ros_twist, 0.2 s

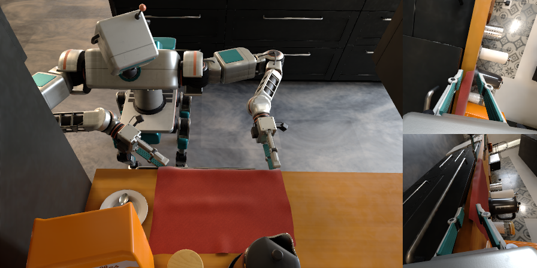R 687 171 909, 47 82 -32, 16 28 95, 36. L 689 572 905, 98 13 -15, 15 2 99, 40. Camera 1275 317 1791, -63 -1 -77, -1 100 0

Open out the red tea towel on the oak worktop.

right_twist: {linear: {x: 0.007, y: 0.000, z: 0.006}, angular: {x: 0.00, y: 0.00, z: 0.00}}
right_gripper: {position: 0.013}
left_twist: {linear: {x: 0.002, y: -0.002, z: 0.014}, angular: {x: 0.00, y: 0.00, z: -0.04}}
left_gripper: {position: 0.014}
